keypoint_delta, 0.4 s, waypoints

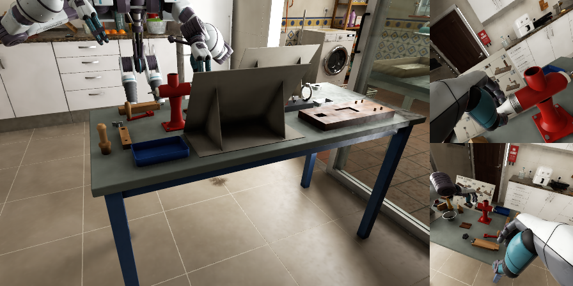R -482 147 1220, 29 94 20, 38 8 -92, 46, tips 22 25 153, 34 91 155, 9 91 155. L -46 290 1021, 7 96 -26, -40 26 88, 21, tips 20 -35 153, 33 -78 155, 10 -76 155. Base. Camera 1230, 1 47 88, 100 -1 0

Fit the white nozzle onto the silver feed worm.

R500500500498500504501500496t500500500i500500500m500500500 L499500500490506521510493478t502512500i500486500m500485500 B500500500
